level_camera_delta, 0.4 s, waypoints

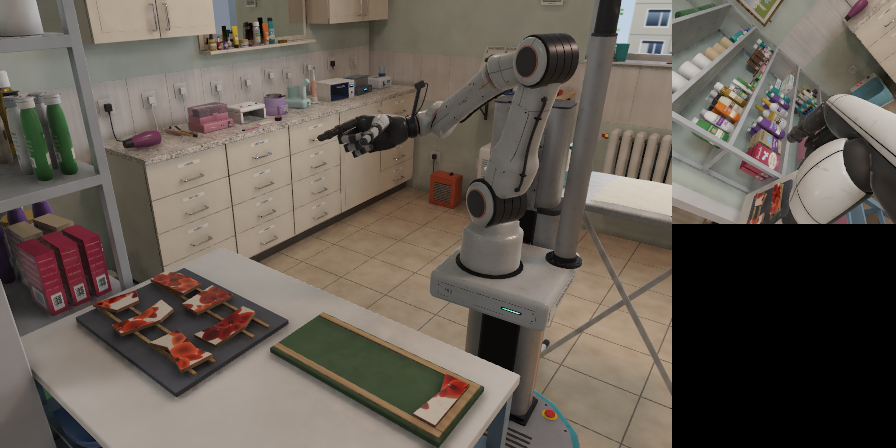R 10 353 1344, -70 13 -70, -69 11 72, 97, tips 21 -16 175, 22 143 178, 9 62 105, -14 57 94, -30 55 85. Base. Camera 686, -1 41 91, 100 2 0

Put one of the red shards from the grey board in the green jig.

R483494479488480468489t500507502i500496501m500500498r500500498l500500498
